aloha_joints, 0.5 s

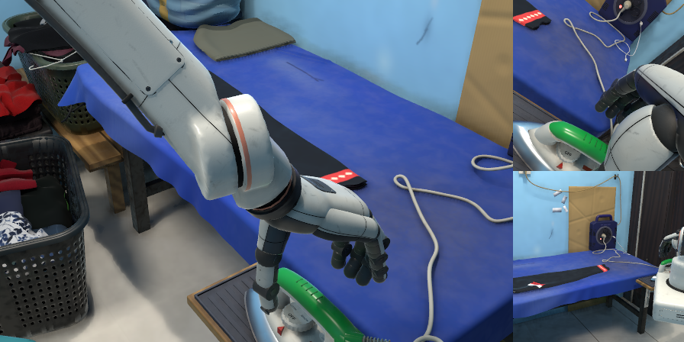R joints 96 38 98 49 39 -110, 112 -635 144, 0 0 -100, 71 -70 0, 102, tips 22 5 177, 29 128 178, 6 129 178, -18 127 173, -40 131 153. Torso joints 391. Camera -469 -663 691, 82 14 -55, 16 -99 0
[1.676, 0.662, 1.718, 0.861, 0.676, -1.913, 0.75, 0.022, 0.005, 0.177, 0.029, 0.128, 0.178, 0.006, 0.129, 0.178, -0.018, 0.127, 0.173, -0.040, 0.131, 0.153, 0.391]

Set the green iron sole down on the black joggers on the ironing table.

[1.678, 0.702, 1.724, 0.928, 0.639, -1.971, 0.63, 0.022, 0.014, 0.177, 0.029, 0.120, 0.178, 0.006, 0.119, 0.178, -0.017, 0.119, 0.173, -0.039, 0.122, 0.155, 0.391]
